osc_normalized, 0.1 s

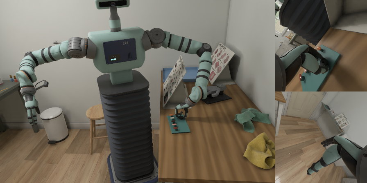R 285 -478 222, 0 0 -100, 100 0 0, 81, tips 13 -10 103, 18 89 104, 3 90 105. L 279 289 22, 0 0 -100, 51 86 0, 15, tips 13 -19 104, 13 -58 105, 5 -36 62. Base. Camera 1165 -184 676, -88 21 -42, 27 96 -8

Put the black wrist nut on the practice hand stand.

[0.000, 0.000, 0.000, 0.000, 0.000, 0.000, -1.00, 0.000, 0.000, 0.000, 0.000, 0.000, 0.000, 0.000, 0.000, 0.000, 0.000, 0.000, 0.000, 0.000, 0.000, 0.000, 0.54, 0.000, 0.000, 0.000, -0.001, 0.011, 0.000, 0.000, 0.000, 0.000, 0.000, 0.000, 0.000]
